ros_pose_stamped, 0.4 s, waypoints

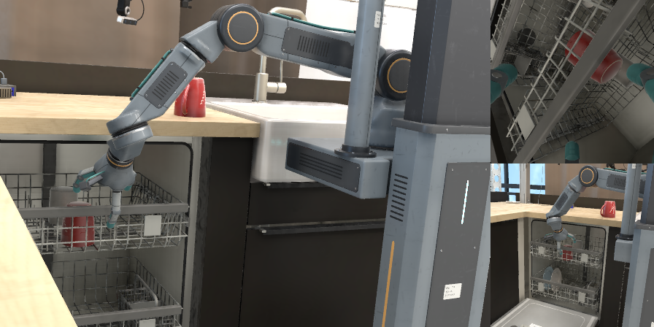R 303 602 145, 66 1 -75, 75 2 66, 121, tips 0 -69 147, 60 34 147, -60 34 147. Camera -1178 988 514, 88 -44 -17, -44 -90 8
pose: {position: {x: 0.3028, y: 0.6023, z: 0.1452}, orientation: {x: 0.653, y: 0.671, z: 0.249, w: 0.250}}
gripper: {position: 0.1213}
thumb: {thumb_x: 0.0000, thumb_y: -0.0686, thumb_z: 0.1465}
index: {index_x: 0.0596, index_y: 0.0341, index_z: 0.1469}
middle: {middle_x: -0.0596, middle_y: 0.0341, middle_z: 0.1469}

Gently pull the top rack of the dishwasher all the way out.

pose: {position: {x: 0.3111, y: 0.6024, z: 0.1411}, orientation: {x: 0.660, y: 0.660, z: 0.252, w: 0.254}}
gripper: {position: 0.1215}
thumb: {thumb_x: 0.0000, thumb_y: -0.0683, thumb_z: 0.1469}
index: {index_x: 0.0593, index_y: 0.0345, index_z: 0.1461}
middle: {middle_x: -0.0593, middle_y: 0.0345, middle_z: 0.1461}
